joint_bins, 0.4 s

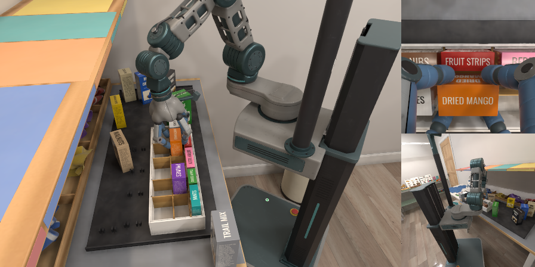R joints 5 -75 20 111 -9 57 -7, 305 298 118, -14 -11 -98, 9 99 -13, 54, tips 0 -35 156, 35 0 157, 0 38 157, -38 0 157. Torso joints 591. Base. Camera -158 868 704, 42 -66 -62, -85 -53 -1

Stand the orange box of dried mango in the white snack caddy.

128 128 128 128 128 128 128 101 128 114 132 148 126 134 130 150 135 106 126 135 128 128 128 128
